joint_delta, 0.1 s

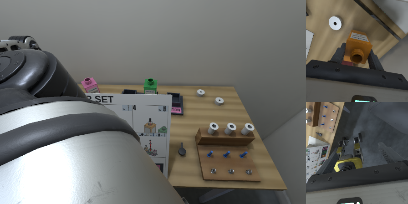R joints 123 51 -81 126 -52 104 -98, 276 -170 404, 0 0 -100, 0 -100 0, 110. L joints 98 130 -111 77 -92 74 -70, 30 692 96, 0 0 -100, 32 95 0, 55. Torso joints 483. Base. Head 52 49. Camera 89 61 533, 41 52 -75, 78 -62 0

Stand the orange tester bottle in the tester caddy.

R500501500501500500499500 L485507519518502509503490 B500500500 E499500
